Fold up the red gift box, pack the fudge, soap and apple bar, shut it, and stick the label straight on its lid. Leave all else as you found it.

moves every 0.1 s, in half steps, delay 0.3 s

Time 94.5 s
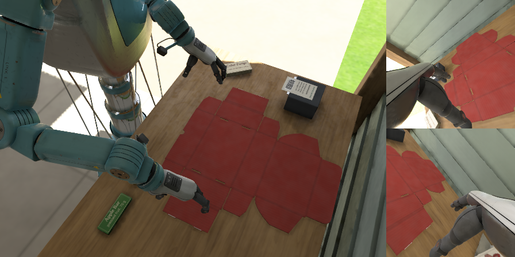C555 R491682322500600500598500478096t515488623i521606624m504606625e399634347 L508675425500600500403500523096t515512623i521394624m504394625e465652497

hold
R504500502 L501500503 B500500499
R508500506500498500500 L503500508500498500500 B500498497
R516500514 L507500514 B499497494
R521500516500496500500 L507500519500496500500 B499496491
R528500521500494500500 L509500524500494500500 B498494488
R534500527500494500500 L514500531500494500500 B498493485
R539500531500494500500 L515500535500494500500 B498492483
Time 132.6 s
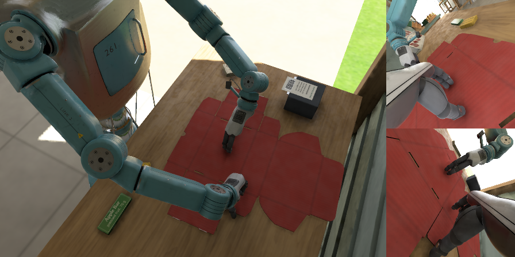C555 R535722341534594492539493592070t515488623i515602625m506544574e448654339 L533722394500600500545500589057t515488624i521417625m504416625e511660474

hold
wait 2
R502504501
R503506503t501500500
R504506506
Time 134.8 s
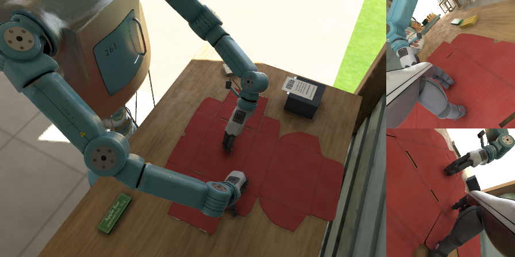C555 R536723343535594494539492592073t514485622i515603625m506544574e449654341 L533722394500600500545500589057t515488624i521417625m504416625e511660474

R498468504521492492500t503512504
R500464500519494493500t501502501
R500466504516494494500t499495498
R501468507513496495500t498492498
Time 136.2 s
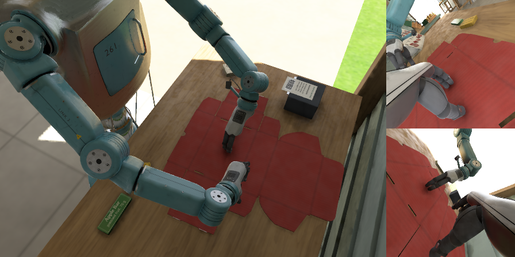C555 R536709348543588518528468590070t515488623i515603625m506544574e449653339 L533722394500600500545500589057t515488624i521417625m504416625e511660474

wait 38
R469508490498502508500t500507501i500497501e463510474
R435516483497502516500t500513501i500491501e432518456
R422520484498502519500t500515500i500488501
R424520489499502517500t500512495i500490498
R425522496499502517500t499512489i500491492
R424524502501502518500t500512484i500490485
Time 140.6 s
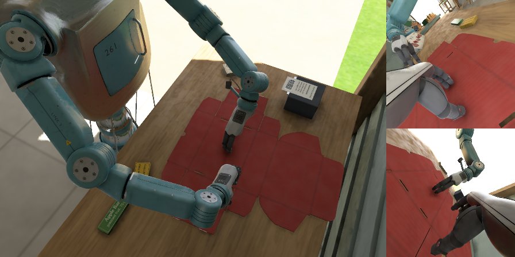C555 R527711346537592516532472591058t516497624i515596626m506544574e441655334 L533722394500600500545500589057t515488624i521417625m504416625e511660474

R423522509501502518500t501510487i501489484
R423520515501500518500t501511492i501490489
R416520525501500518500t501509497i502490496e435494479
R410518533501500518500t500505498i501496498m500500499
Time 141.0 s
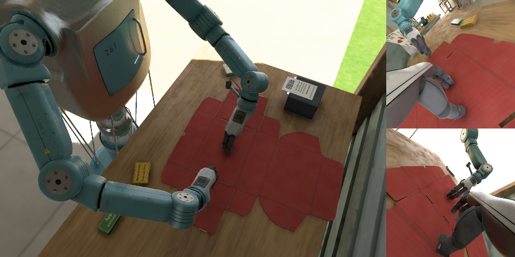C555 R510716345525596514537477590034t516514612i515581615m506544574e426658327 L533722394500600500545500589057t515488624i521417625m504416625e511660474

R416516534501500516500t500499500i500498500m500500501
R432518533502500514500t500501500i500498500
R457520522502500510500m500500501
R477520511502500505500t500503500
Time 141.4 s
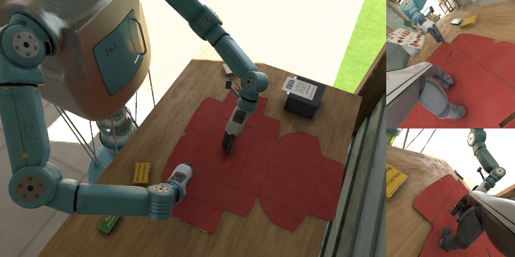C555 R490720351513598513540483590020t517523606i517572607m506544574e411657323 L533722394500600500545500589057t515488624i521417625m504416625e511660474

R492520503t500507498i501493498m500500498
R499520502t500501500i500499500m500500499
R502514501i500501500
Rm500500501
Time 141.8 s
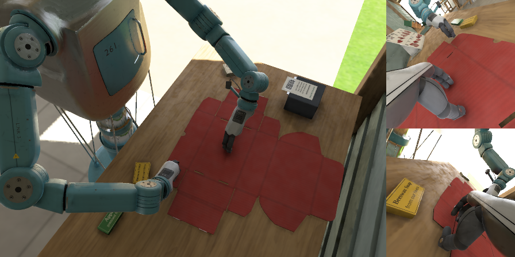C555 R481724355507599514541484590018t517524607i517570608m506544575e404657322 L533722394500600500545500589057t515488624i521417625m504416625e511660474

hold
hold
R503502499
R503506499
R503508499
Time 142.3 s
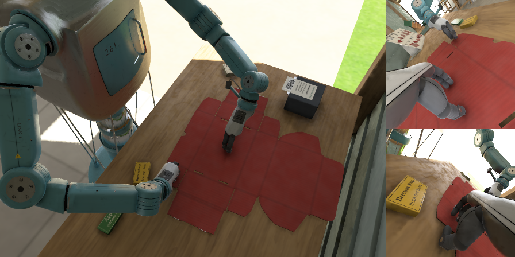C555 R481726356507599515541484590017t517525607i517569607m506544574e404658323 L533722394500600500545500589057t515488624i521417625m504416625e511660474

R502508501
R502504501499500502500
hold
Rt501500500
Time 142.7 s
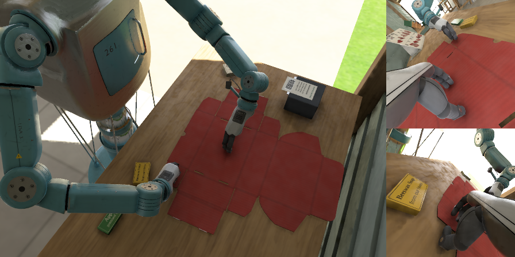C555 R481727356507599515541484590017t517524606i517569607m506544574e405659323 L533722394500600500545500589057t515488624i521417625m504416625e511660474

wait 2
R503504503
R504504506
R507502510
R506504511t500499501
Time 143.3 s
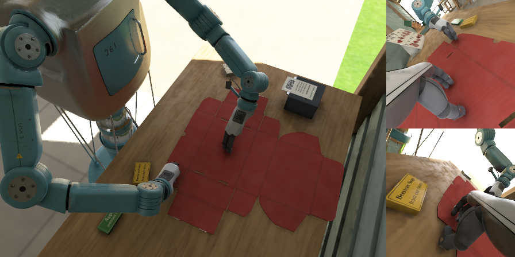C555 R481727356506599514541485590017t517525606i517569607m506544574e405659324 L533722394500600500545500589057t515488624i521417625m504416625e511660474

R507504510
R506504511
hold
hold
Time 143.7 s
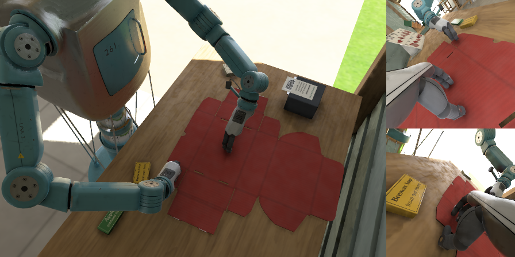C555 R482727357506599514541485590017t517524606i517569607m506544574e406659324 L533722394500600500545500589057t515488624i521417625m504416625e511660474

hold
R503504508t499502499
R503500508
R505496509t499503499
R506492507
Rt499504499
